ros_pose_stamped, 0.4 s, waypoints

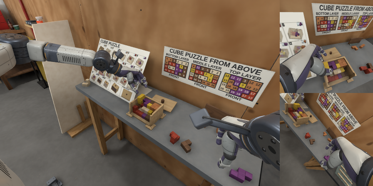R 479 -250 193, 0 0 -100, 94 34 0, 32, tips 15 15 125, 15 79 126, 7 44 74, -10 40 66, -21 39 60. L 635 141 133, 0 -63 -78, -100 -1 1, 34, tips 15 -13 125, 15 -81 125, 6 -44 74, -10 -40 66, -22 -39 60. Camera 198 -224 516, 62 53 -59, 65 -76 0
right_pose: {position: {x: 0.4793, y: -0.2498, z: 0.1928}, orientation: {x: 0.575, y: 0.818, z: 0.000, w: 0.002}}
right_gripper: {position: 0.0317}
right_thumb: {thumb_x: 0.0148, thumb_y: 0.0147, thumb_z: 0.1247}
right_index: {index_x: 0.0152, index_y: 0.0791, index_z: 0.1261}
right_middle: {middle_x: 0.0066, middle_y: 0.0437, middle_z: 0.0740}
right_ring: {ring_x: -0.0099, ring_y: 0.0401, ring_z: 0.0660}
right_little: {little_x: -0.0211, little_y: 0.0390, little_z: 0.0595}
left_pose: {position: {x: 0.6347, y: 0.1411, z: 0.1330}, orientation: {x: 0.670, y: -0.663, z: 0.236, w: 0.237}}
left_gripper: {position: 0.0342}
left_thumb: {thumb_x: 0.0150, thumb_y: -0.0132, thumb_z: 0.1247}
left_index: {index_x: 0.0148, index_y: -0.0812, index_z: 0.1253}
left_middle: {middle_x: 0.0063, middle_y: -0.0436, middle_z: 0.0741}
left_ring: {ring_x: -0.0098, ring_y: -0.0401, ring_z: 0.0657}
left_little: {little_x: -0.0215, little_y: -0.0388, little_z: 0.0598}

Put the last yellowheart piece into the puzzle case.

right_pose: {position: {x: 0.4793, y: -0.2499, z: 0.1928}, orientation: {x: 0.575, y: 0.818, z: 0.000, w: 0.002}}
right_gripper: {position: 0.0316}
right_thumb: {thumb_x: 0.0147, thumb_y: 0.0148, thumb_z: 0.1247}
right_index: {index_x: 0.0152, index_y: 0.0790, index_z: 0.1261}
right_middle: {middle_x: 0.0066, middle_y: 0.0437, middle_z: 0.0741}
right_ring: {ring_x: -0.0101, ring_y: 0.0400, ring_z: 0.0657}
right_little: {little_x: -0.0209, little_y: 0.0389, little_z: 0.0596}
left_pose: {position: {x: 0.6338, y: 0.1401, z: 0.1289}, orientation: {x: 0.705, y: -0.704, z: 0.062, w: 0.066}}
left_thumb: {thumb_x: 0.0151, thumb_y: -0.0128, thumb_z: 0.1247}
left_index: {index_x: 0.0148, index_y: -0.0814, index_z: 0.1253}
left_middle: {middle_x: 0.0063, middle_y: -0.0436, middle_z: 0.0742}
left_ring: {ring_x: -0.0098, ring_y: -0.0404, ring_z: 0.0650}
left_little: {little_x: -0.0208, little_y: -0.0387, little_z: 0.0594}
